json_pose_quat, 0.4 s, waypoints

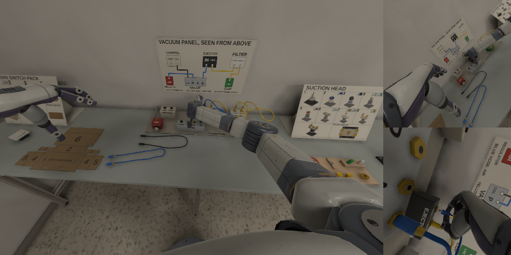R 793 -269 99, 33 -84 -42, 92 39 -5, 0, tips 18 35 106, 19 56 108, 7 45 62, -10 44 56, -22 42 51. L 460 220 377, 26 -22 -94, -72 60 -34, 96, tips 15 12 123, 21 -106 124, 4 -106 125, -13 -107 122, -28 -104 102. Base. Head -13 46. Camera 129 -19 616, 68 -16 -72, -23 -97 0
{"right": {"position": [0.793, -0.269, 0.099], "rotation": [0.435, 0.453, 0.712, -0.315], "gripper": 0.000, "thumb": [0.018, 0.035, 0.106], "index": [0.019, 0.056, 0.108], "middle": [0.007, 0.045, 0.062], "ring": [-0.010, 0.044, 0.056], "little": [-0.022, 0.042, 0.051]}, "left": {"position": [0.460, 0.220, 0.377], "rotation": [0.073, -0.416, 0.892, -0.159], "gripper": 0.096, "thumb": [0.015, 0.012, 0.123], "index": [0.021, -0.106, 0.124], "middle": [0.004, -0.106, 0.125], "ring": [-0.013, -0.107, 0.122], "little": [-0.028, -0.104, 0.102]}, "base": [0.000, 0.000, 0.000], "head": [-0.234, 0.801]}

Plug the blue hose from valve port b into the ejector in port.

{"right": {"position": [0.791, -0.269, 0.105], "rotation": [0.452, 0.454, 0.701, -0.313], "thumb": [0.020, 0.046, 0.101], "index": [0.022, 0.044, 0.100], "middle": [0.007, 0.046, 0.061], "little": [-0.022, 0.043, 0.050]}, "left": {"position": [0.459, 0.220, 0.377]}, "head": [-0.232, 0.801]}
